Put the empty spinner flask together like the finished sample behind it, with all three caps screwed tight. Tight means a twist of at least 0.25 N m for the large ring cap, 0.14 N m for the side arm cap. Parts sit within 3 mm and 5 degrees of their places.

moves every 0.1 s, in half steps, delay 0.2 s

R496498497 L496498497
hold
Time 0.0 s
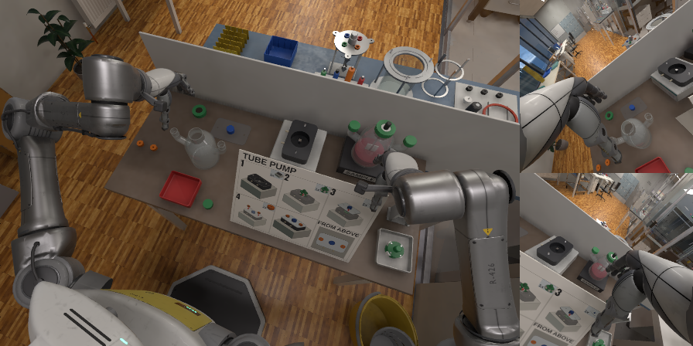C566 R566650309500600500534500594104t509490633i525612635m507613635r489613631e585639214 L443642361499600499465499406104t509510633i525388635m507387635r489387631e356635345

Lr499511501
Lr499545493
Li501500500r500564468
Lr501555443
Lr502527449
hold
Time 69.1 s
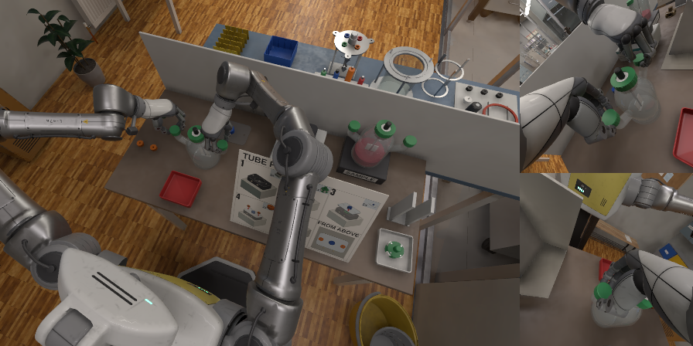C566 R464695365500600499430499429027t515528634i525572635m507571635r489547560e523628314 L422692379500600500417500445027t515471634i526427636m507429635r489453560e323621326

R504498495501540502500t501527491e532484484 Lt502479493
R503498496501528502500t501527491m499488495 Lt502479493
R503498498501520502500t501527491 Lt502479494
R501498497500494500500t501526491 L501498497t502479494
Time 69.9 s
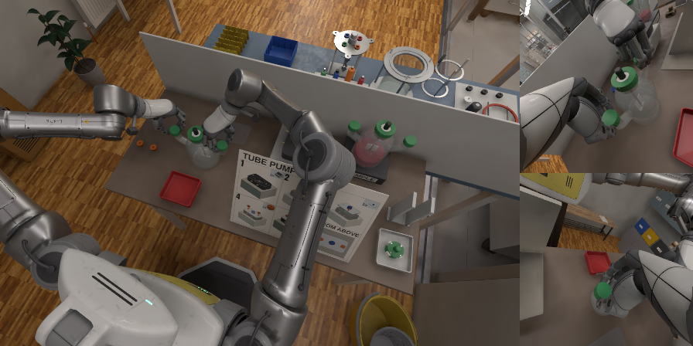C566 R464695364500600499412499452027t515528634i526572635m506571635r489547560e530625310 L422692379500600500417500445027t515471634i527427636m507429635r489453560e323621326

Rt500526492 L501498497500512500500t503477493m500510497
Rt500526492 L501500497500540500500t503478493
Rt500526492 L500502500501564502500t502478493
Rt500526492 L502502499499578503500t502478493m499509496e520526535
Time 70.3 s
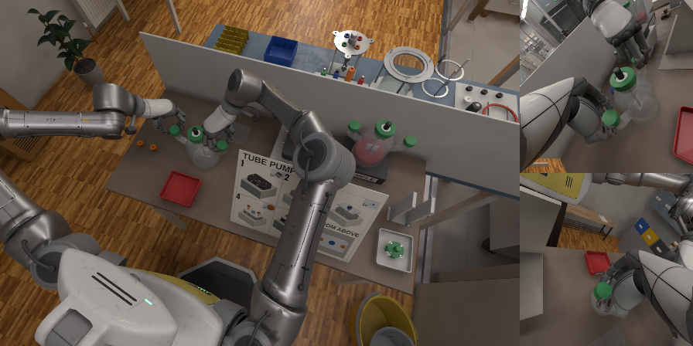C566 R464695364499600499412499452027t515528634i526572635m506571635r489547560e530625310 L422692379500600500410500456027t515471634i526427636m507429635r489453560e323620327

Rt500526492m501489496 L502502499498584501500t502479493e524544546
Rt500525492 L502502499497592499500t502479493e540540555
Rt500525492 L502502499498602501500t503477493i497515496m500510497e559534565
Rt500525492 L503500496498606501500t503475492i497517495m500512496e573532569
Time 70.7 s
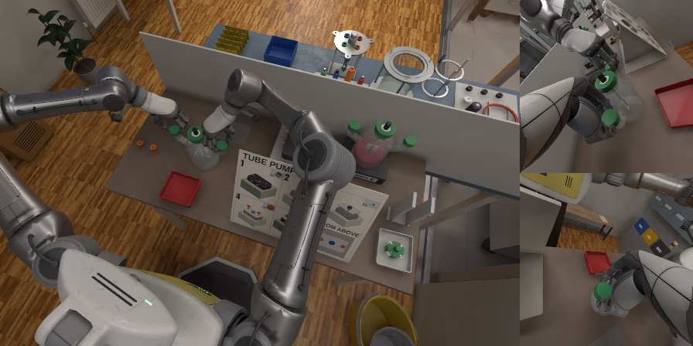C566 R463695364499600499412499452027t515529634i526572635m507571635r489547560e530625310 L423693378500600500401500517027t515471634i526426636m506429635r489453560e328626334

Rt499524492 L503500496498606501500t503475492e582530569
Rt499524492 L503502496499606503500t503475492e589526565
Rt499524492 L501502497499608503500t503475492e594522557
Rt499524492 L501502497499608503500t502476492e595514547
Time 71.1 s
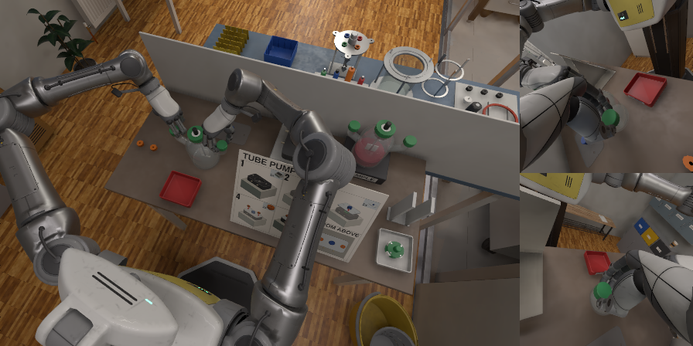C566 R464695365499600499412499452027t515529634i526572635m507571635r489547560e530624310 L423693377501600500451500587027t515470634i526426636m506429635r489453560e344632347

Rt500525492 L503502498500606504500t502476492e589508537
Rt500525492 L501502497502606503500t502476492e579506531
Rt499525492 L501502497502606503500t502476492e572482517
Rt499525492 L501502497502592503500t502476492e563456506
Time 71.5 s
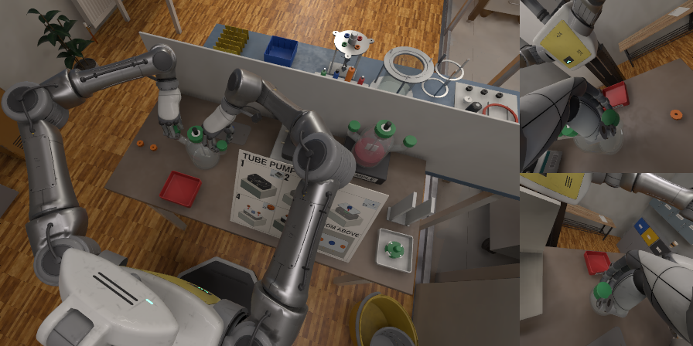C566 R463695364499600499412499452027t515529634i526572635m507571635r489547560e530625310 L422693377501600500519500598027t515471634i526427636m506429635r489453560e360633355

Rt499525492 L503500496502572503500t502475492e551448497
Rt499525492 L501502497501544502500t502475492e532466496
Rt499524492 L499500498501518502500t502475492i498516496m500511496
Rt499524492 Lt502475492
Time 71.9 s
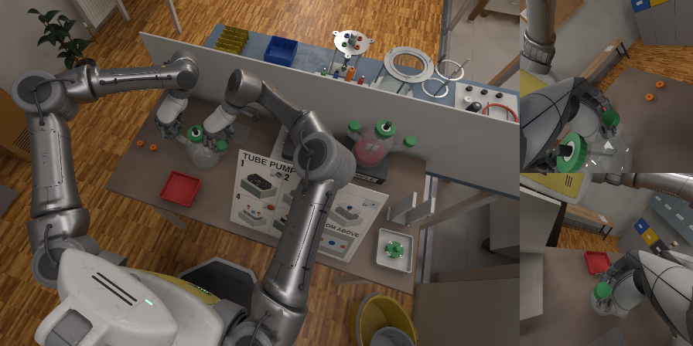C566 R464695364499600499412499452027t515529634i526572635m507571635r489547560e530625310 L422693377500600500566500575026t515471634i526427635m506430635r489453560e370624354

Rt499525492 Lt502475492i498515496
Rt499525492 L501498497500500500500t502476492m500510496
Rt499525492i497485495 Lt502476492
Rt499525492 Lt502476492
Rt499525492 Lt502476492
Rt499525492 L501498497t502475492
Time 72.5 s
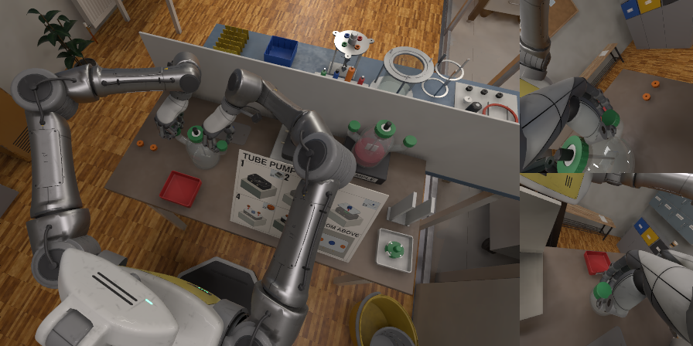C566 R464695364499600499412499452027t515529634i526572635m507571635r489547560e530624310 L422693377500600499568501574027t515472634i526427636m506430635r489453560e370623354

Rt499525492 Lt502475492
Rt499525492 Lt502475492
Rt499525492 Lt502476492
Rt499525492 Lt502476492
Rt499526491 Lt501486497i499508498m500506498
Rt499526491 L502500499502502499500t500499500i500501500m500501500
Rt499527491i498484495 Lt500501500i500499500m500499500
Rt499527491 L501498497
Rt499527491 L499492498500498500500t500500499i500499500m500499500
Rt499526491 L499484498t500500499i500499500m500499500
Rt499526491 L499482498500484500500t499503500i500495500m500495500
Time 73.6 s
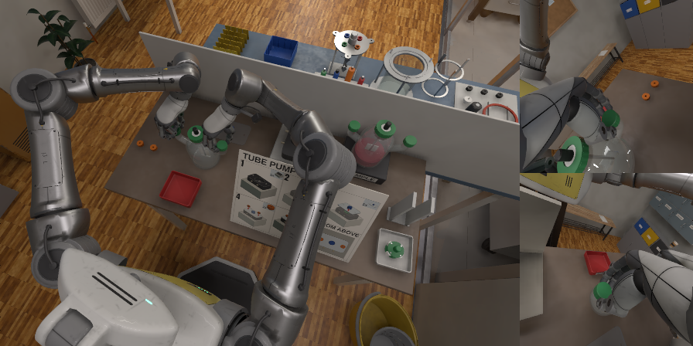C566 R464695364499600499412499452027t515529634i526572635m507571635r489547560e530624310 L422692377500600500568500573031t515474634i526426636m506428635r489453560e370623354

Rt499526491 L501488497501456502500t499507500i500493499m500491499r500502505
Rt499526491 L501496497501428502500t499506501i500495500e489498497
Rt499526491 L501500497500408500500t500503501m501496500r500501506e473496492
Rt499526491 L501498497501398497500r500501506e455496486
